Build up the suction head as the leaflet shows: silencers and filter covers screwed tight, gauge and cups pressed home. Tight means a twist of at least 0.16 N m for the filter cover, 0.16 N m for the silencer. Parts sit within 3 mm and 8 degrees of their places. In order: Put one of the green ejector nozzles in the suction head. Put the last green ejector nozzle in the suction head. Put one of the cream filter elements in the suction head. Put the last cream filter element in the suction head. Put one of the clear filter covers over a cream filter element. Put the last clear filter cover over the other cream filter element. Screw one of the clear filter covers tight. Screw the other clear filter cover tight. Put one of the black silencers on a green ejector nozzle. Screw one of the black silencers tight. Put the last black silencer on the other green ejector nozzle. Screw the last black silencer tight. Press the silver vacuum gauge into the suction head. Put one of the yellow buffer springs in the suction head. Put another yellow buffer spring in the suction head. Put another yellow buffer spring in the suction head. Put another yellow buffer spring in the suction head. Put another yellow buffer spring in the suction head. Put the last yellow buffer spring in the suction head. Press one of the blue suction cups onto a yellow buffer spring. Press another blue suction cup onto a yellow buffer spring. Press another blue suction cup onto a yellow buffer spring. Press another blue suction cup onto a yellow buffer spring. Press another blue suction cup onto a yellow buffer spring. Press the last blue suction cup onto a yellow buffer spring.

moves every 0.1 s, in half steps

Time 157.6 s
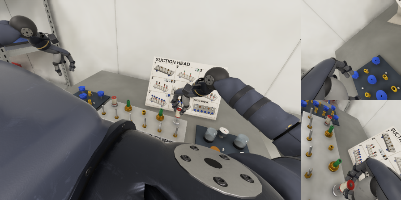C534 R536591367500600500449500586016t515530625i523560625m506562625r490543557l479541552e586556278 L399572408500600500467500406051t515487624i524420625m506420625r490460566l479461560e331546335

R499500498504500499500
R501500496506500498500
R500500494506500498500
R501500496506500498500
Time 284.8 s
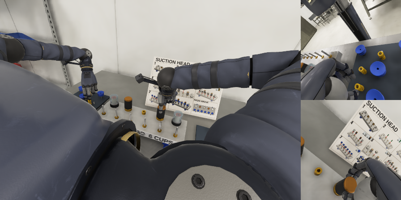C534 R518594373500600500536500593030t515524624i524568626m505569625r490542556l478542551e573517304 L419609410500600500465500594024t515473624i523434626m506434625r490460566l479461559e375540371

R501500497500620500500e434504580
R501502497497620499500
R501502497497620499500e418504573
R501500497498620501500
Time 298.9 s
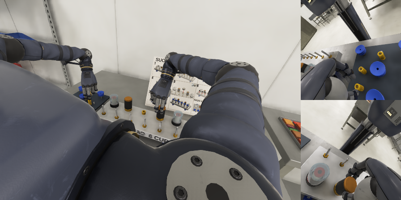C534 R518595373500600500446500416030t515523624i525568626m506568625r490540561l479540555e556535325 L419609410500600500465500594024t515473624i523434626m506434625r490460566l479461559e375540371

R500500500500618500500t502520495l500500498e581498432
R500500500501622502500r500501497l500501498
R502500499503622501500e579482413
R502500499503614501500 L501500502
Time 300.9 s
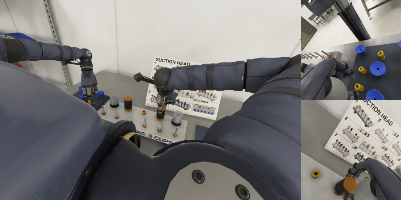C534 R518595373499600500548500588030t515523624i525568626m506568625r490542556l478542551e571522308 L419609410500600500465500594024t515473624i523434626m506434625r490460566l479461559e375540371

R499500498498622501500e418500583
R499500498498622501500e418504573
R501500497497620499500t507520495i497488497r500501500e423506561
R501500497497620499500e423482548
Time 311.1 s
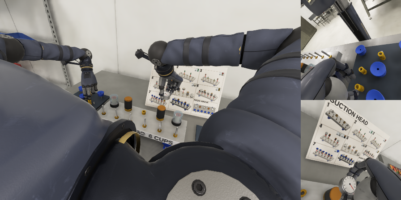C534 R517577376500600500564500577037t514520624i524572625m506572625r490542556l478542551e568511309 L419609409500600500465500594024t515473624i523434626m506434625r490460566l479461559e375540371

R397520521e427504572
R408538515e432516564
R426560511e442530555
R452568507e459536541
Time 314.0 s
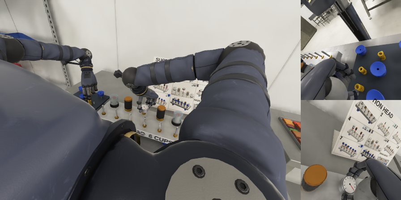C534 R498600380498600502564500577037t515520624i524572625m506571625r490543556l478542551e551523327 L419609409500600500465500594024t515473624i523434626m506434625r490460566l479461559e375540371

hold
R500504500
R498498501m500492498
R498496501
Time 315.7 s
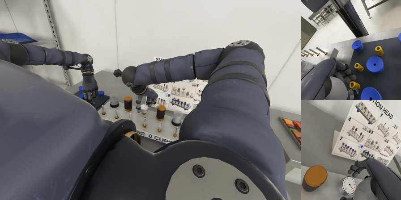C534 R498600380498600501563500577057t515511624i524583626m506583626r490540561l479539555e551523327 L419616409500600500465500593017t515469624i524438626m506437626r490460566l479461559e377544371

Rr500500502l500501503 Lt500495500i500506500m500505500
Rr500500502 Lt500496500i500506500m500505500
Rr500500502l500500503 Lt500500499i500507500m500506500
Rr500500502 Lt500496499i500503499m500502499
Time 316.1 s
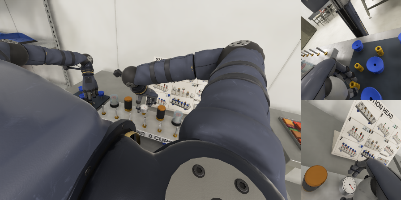C534 R498600380498600501563500577057t515510624i524583626m506583626r490540564l478540558e551523327 L419616409500600500465500594010t515468625i524444627m506442626r490460566l479461559e377544371

Rr500500502 Lt501490497i499503498m500502498r500499498l500500498
Rl501500501 L500498500t502486496i499502498m500502498r500500497l501500497
L499490498i499504498m500504498r500500497
L501476497t502490497i499506498m500506498r500500497l501499497e493482498
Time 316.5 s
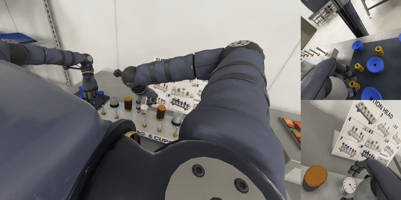C534 R498600380498600501564500577057t515510624i524583626m506583626r490540566l479539560e551523327 L419615409500600500465500594008t515465624i524443626m506441626r490460563l479461557e377544371

L502460499i498507498r500500497e494476500
Re498494501 L503450501r500500497l500500498e492474502
L503456501r500500497l500500498e496480499
L500468500e496482499
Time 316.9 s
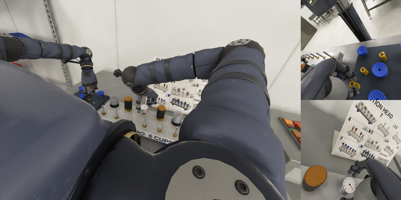C534 R498600380498600501564500577057t515510624i524583626m506583626r490540566l479539560e551522327 L420606409500600500465500594008t515465624i524443626m507442626r490460560l479460554e375538371

L500484500r500499497l500499498e499492498
L500494500
R502500499
Lr499499499l500499499
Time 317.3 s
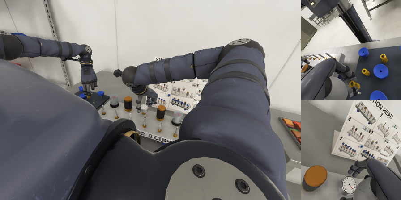C534 R498600380498600501564500577057t515510624i524583626m506583626r490540566l479539560e551522327 L420604410500600500465500593008t515465624i524443626m507442626r490459557l478459552e375537371

hold
hold
Lr500498499
L500502500
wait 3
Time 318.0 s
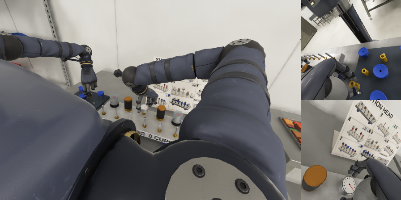C534 R498600380498600501563500577057t515510624i524583626m506583626r490540566l479539560e551522327 L420604410500600500465500594008t515465624i524443626m507442626r490457556l478458551e375538371

R500484500 L503482497
R504464499t500503500i500497500m500498500 L512462492
R518444492500498500500t500505500i500498500l500500499 L537444478500496500500
R538434481t500502500i500498500l500500499 L564438463500492500500e497466497
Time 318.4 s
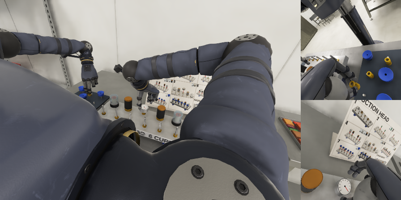C534 R499595380498600501563500577055t515512624i524581626m506582626r490540566l479539560e553519324 L422599408500600500464500593008t515465624i524443626m507442626r490457556l478458551e374535370

R562438471500494500500t500504500i500498500m500497500e557460444 L581442453500490500500e503468497
R579448466500490500500t500499500i500499500m500499500l500500501e571468427 L588452448500488500500e509476501
R587458463500490500500l500500501e574480417 L592462447500486500500e516480503
R587464463497490499500e572490411 L593468449499486498500e523482507
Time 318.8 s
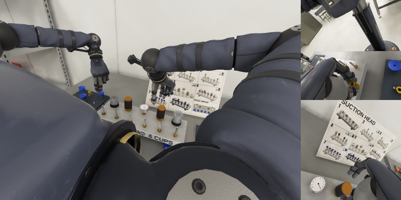C534 R515581372498600501559500581051t515514624i524580626m506580626r490540566l479539560e568512309 L442587397499600500455499590008t515465624i524443626m507442626r490457556l478458551e376528370

R586468461497490499500e568498406 L595474448499486498500e530484509
R588472461500490500500e563506402 L597476448499486498500e539484509
R595474461500490500500e558512395 L597478448500488500500e544484507
R596476460499490498500e551520391 L596480446500488500500e547486510
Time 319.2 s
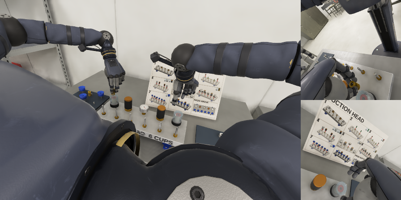C534 R535575364498600501552500585052t515513624i524580626m506580626r490540566l479539560e581513287 L462581385499600500447499585008t515465624i524443626m507442626r490457556l478458551e384525372

R596478458499490498500e543526392 L596482446499488498500e551486507
R594480459499490498500e533532395 L595486448499486498500e554486506
R595482461500490500500e524536400 L595490448499486498500e559486502
R597482462500490500500 L596492446499488498500e568488501
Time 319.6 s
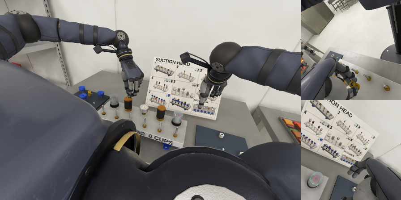C534 R556570355499600501545500589052t515513624i524580626m506580626r490540566l479539560e589520264 L483578374499600500439500579008t515465624i524443626m507442626r490457556l478458551e397521373

R596484460499490498500 L596492446502488499500e571488498
R596488460499490498500 L597492448502486499500e572486494
R596492460499490498500 L597496448499486498500e575490491
R595494461500490500500 L594502446499488498500e575492486
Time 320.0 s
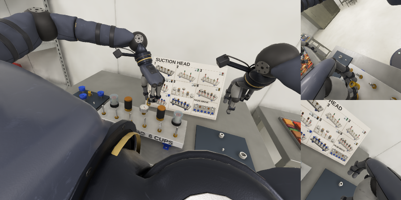C534 R577568346499600500538500592052t515513624i524580626m506580626r490540566l479539560e590529246 L505577362499600500431500573008t515465624i524443626m507442626r490457556l478458551e413519372

R586502466500490500500 L594506446499488498500e580490480
R574512470499492498500 L592512447502486499500
R546522481 L591522450502486499500
R518524492 L583534456499488498500e571532479
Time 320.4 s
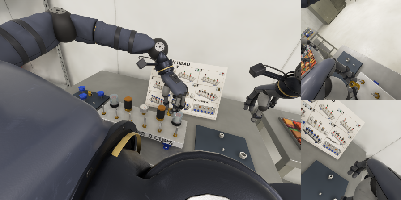C534 R592570340500600500533500594052t515513624i524580626m506580626r490540566l479539560e589535238 L525579350499600500425499566008t515465624i524443626m507442626r490457556l478458551e431518367

R502516499 L555540474e545548490
L524538490e521550500
L504528499e506540504
R498498501 L498516501e499526504
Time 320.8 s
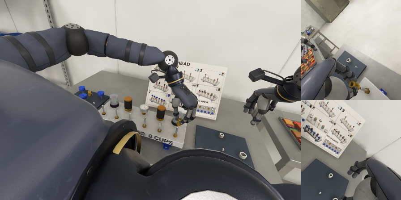C534 R593572340500600500533500594052t515513624i524580626m506580626r490540566l479539560e588535237 L533587346500600499423500564008t515465624i524443626m507442626r490457556l478458551e438528366

L498508501502500499500e495518504
L498506501e497514503
Lt501491498m499506497
L498500501
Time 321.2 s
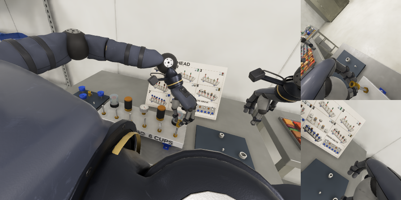C534 R593572340500600500533500594052t515513624i524580626m506580626r490540566l479539560e588535237 L533589346500600500423500564008t515465624i524443626m507442626r490457556l478458551e438531366

hold
hold
L500502500496500501500
L498504501495500504500e500518500
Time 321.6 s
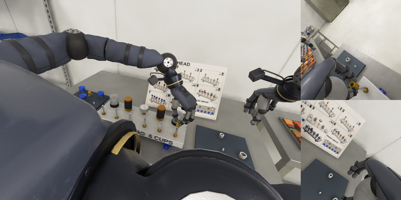C534 R593572340500600500533500594052t515513624i524580626m506580626r490540566l479539560e588535237 L532589346500600499423500564008t515466625i524444626m506442625r490457556l478458551e438531366

L498504501e504522501
L499504503e498518501
Re500504500 L500506500e500516500
L499508498e501520502
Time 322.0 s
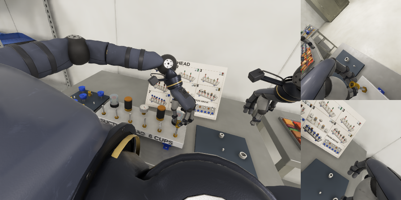C534 R593572340500600500533500594052t515513624i524580626m506580626r490540566l479539560e588536237 L532590346498600498423500564008t515466625i524444626m506442625r490457556l478458551e438536366

L502506499e502514499
L498510501e500520500
L497506499e496510501
hold
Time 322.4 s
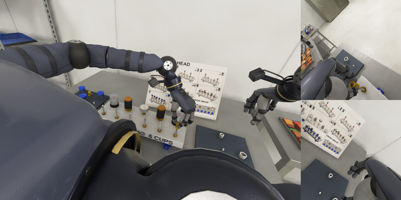C534 R593572340500600500533500594052t515513624i524580626m506580626r490540566l479539560e588535237 L532591346498600498423500564008t515466625i524444626m506442625r490457556l478458551e438539367

hold
hold
L500508500
L500520500
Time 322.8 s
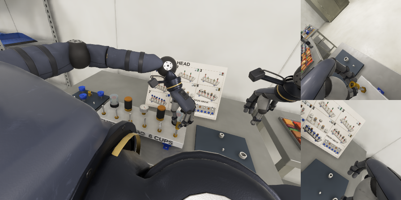C534 R593572340500600500533500594052t515513624i524580626m506580626r490540566l479539560e588536237 L532592346498600498423500564008t515466625i524444626m506442625r490457556l478458551e438539367

L500532500498500501500
L498540501
L498536501t501489497m500504498e501532497
L500526500t501492498i499505498m500503499e497532497
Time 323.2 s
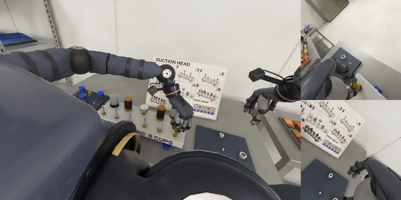C534 R593572340500600500533500594052t515513624i524580626m506580626r490540566l479539560e588535237 L532600346498600497423500564008t515466625i524444626m506442625r490457556l478458551e438544366

L500514500t500497499i500502499m500501499e501520497
Lt500501500i500499500m500499500
L500498500t500502500i500498500m500498500
Lt500503500i500496500m500497500
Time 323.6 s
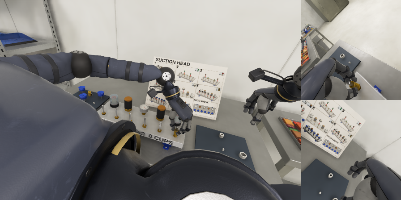C534 R593572340500600500533500594052t515513624i524580626m506580626r490540566l479539560e588535237 L532601346498600497423500564010t515467625i524443626m506441625r490457556l478458551e438547366

Lt500504500i500496500m500496500
Lt500505500i500491500m500494500r500502503l500501501
Li500494500r500501503l501502505
Lr500502506l500501504
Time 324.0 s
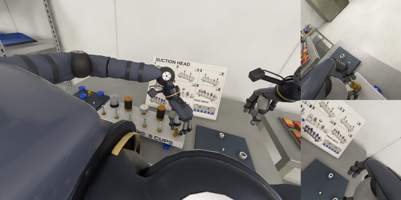C534 R593572340500600500533500594052t515513624i524580626m506580626r490540566l479539560e588535237 L532601346498600497423500564023t514473625i524434626m506435625r490458558l478460553e438547366

Lt501500500r500501504l500501503
Ll500500502
Lr500500502
L500496500r500500502l501500502
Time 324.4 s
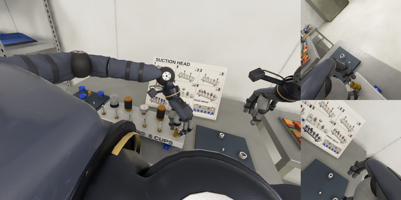C534 R593572340500600500533500594052t515513624i524580626m506580626r490540566l479539560e588535237 L532601346498600497423500564024t515473625i524434626m506434625r490459563l478460557e438547366

L500480500r500500502
L497460499r500500502l500500502
L488438502r500500502
L475426508500496500500l500500501
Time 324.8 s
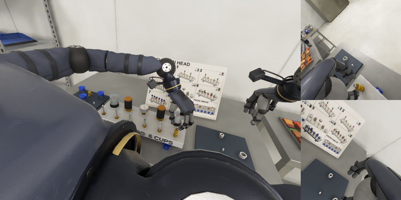C534 R593572340500600500533500594052t515513624i524580626m506580626r490540566l479539560e588535237 L531591346498600497423500563024t515473625i524434626m506434625r490459565l478460559e437543367

L450436520500484500500e442452527
L426452532500472500500
L411468537500464500500
L409482538500462500500
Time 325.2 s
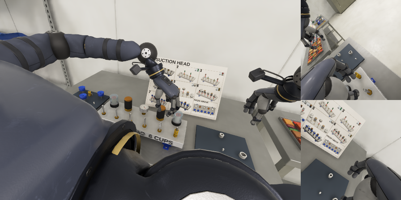C534 R593572340500600500533500594052t515513624i524580626m506580626r490540566l479539560e588535237 L515582353499600498411500545024t515473625i524434626m506434625r490459566l478460559e419534373

L409492538500462500500e390472512
L411498537500462500500e392470504
L409502538501462502500
L407506538501462502500
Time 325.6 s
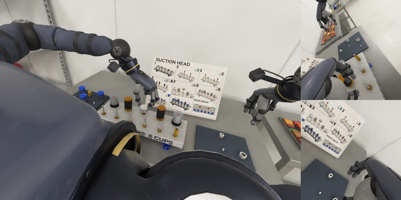C534 R593572340500600500533500594052t515513624i524580626m506580626r490540566l479539560e588535237 L498581361500600498402500521024t515473625i524434626m506434625r490459566l478460559e395528374

L406508541500462500500
L406508541500460500500
R498500501 L407510543501460502500e407494471
R499500498 L410512542501462502500e414494467
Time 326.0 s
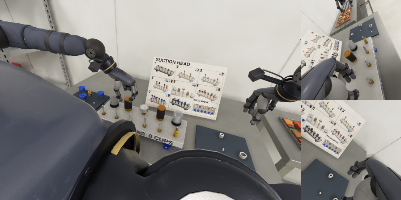C534 R592572340500600500533500594052t515513624i524580626m506580626r490540566l479539560e588535237 L475583371501600498401500487024t515473625i524434626m506434625r490459566l478460559e373527369

L414514540501462502500
L416516538501462502500
L416518538501462502500
L414522539500462500500
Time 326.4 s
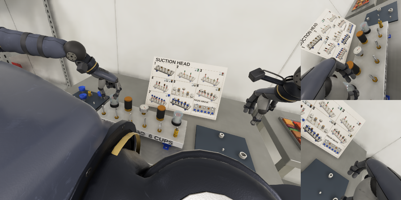C534 R593572340500600500533500594052t515513624i524580626m506580626r490540566l479539560e588535237 L459587378501600499407500463024t515473625i524434626m506434625r490459566l478460559e356529361

L411524537501462502500
L411524535501462502500e442508451
L411526535501462502500
L412528535501460502500
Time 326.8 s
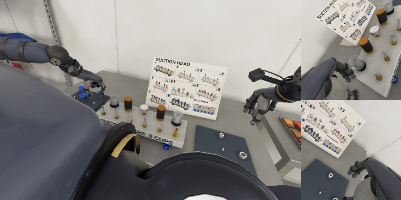C534 R593572340500600500533500594052t515513624i524580626m506580626r490540566l479539560e588536237 L437593388501600499424500435024t515473625i524434626m506434625r490459566l478460559e343532350

L412534535501460502500
L415538536503462501500
L421546534503464501500
L432550530501466502500
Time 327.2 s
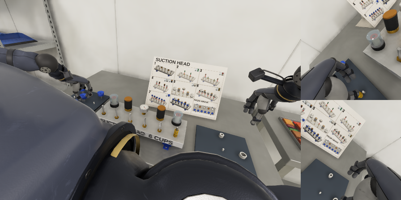C534 R592572340500600500533500594052t515513624i524580626m506580626r490540566l479539560e588536237 L421600394500600500443500418024t515473625i524434626m506434625r490459566l478460559e335537341

L456550521500478500500
L480544511
L492526502
hold
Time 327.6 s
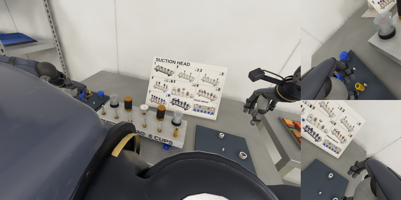C534 R593572340500600500533500594052t515513624i524580626m506580626r490540566l479539560e588536237 L415609397501600500451500413024t515473625i524434626m506434625r490459566l478460559e333539339

hold
hold
L503514501e507498508
L504528501e508498512
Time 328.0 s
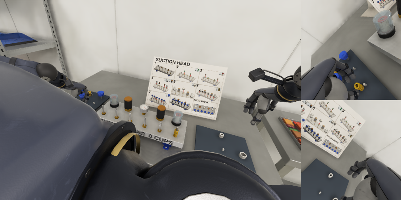C534 R593572340500600500533500594052t515513624i524580626m506580626r490540566l479539560e588536237 L415611397500600500451500413024t515473625i524434626m506434625r490459566l478460559e334539340

L502532499
L500528500
L500516500
L499506498
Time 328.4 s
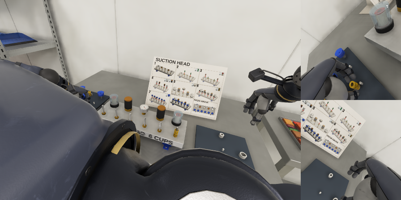C534 R593572340500600500533500594052t515513624i524580626m506580626r490540566l479539560e588535237 L415616397500600500451500413024t515473625i524434626m506434625r490459566l478460559e335540342

L499500498501500502500
Lt500495500i500506500m500504500
Lt500494500m500505500
Lt500494500i500507500m500505500
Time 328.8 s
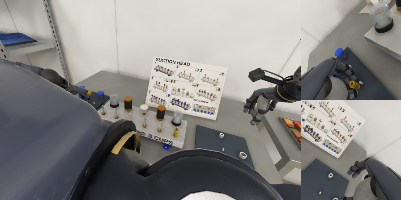C534 R593572340500600500533500594052t515513624i524580626m506580626r490540566l479539560e588535237 L415616397500600500451500413015t515468625i524439626m506438625r490459566l478460559e335540342

Lt500494500i500507500m500505500
Lt500495500i500507500m500505500
Lt500499499i500502499m500505500
Lt500495498i499503498m500501499
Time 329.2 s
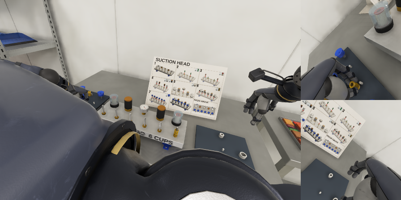C534 R593572340500600500533500594052t515513624i524580626m506580626r490540566l479539560e588535237 L415616397500600500451500413009t515467625i524443626m506442626r490459566l478460559e335540342

Lt501489497i499504498m500502498r500500498l501500498
L500498500t501488497i499505499r500500497
L500488500t501492498i499504499l501500497
L500476500i498505498m500504498r500500497
